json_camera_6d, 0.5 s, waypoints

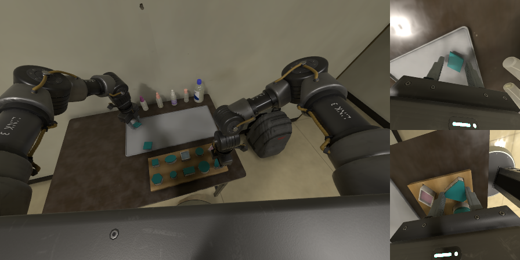R 113 147 668, 0 56 83, 26 80 -54, 47. L -349 -38 819, 0 56 83, 36 -78 52, 51. Base. Camera 688, 0 -56 -83
{"right": {"position": [0.113, 0.147, 0.668], "rotation": [0.966, -0.217, 0.144, 0.260, 0.800, -0.541], "gripper": 0.047}, "left": {"position": [-0.349, -0.038, 0.819], "rotation": [-0.934, -0.296, 0.198, 0.356, -0.777, 0.519], "gripper": 0.051}, "base": [0.000, 0.000, 0.000]}

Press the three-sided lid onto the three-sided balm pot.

{"right": {"position": [0.114, 0.146, 0.667], "rotation": [0.966, -0.217, 0.143, 0.260, 0.800, -0.541], "gripper": 0.037}, "left": {"position": [-0.349, -0.036, 0.823], "rotation": [-0.934, -0.296, 0.198, 0.356, -0.777, 0.519], "gripper": 0.051}, "base": [0.000, 0.000, 0.000]}
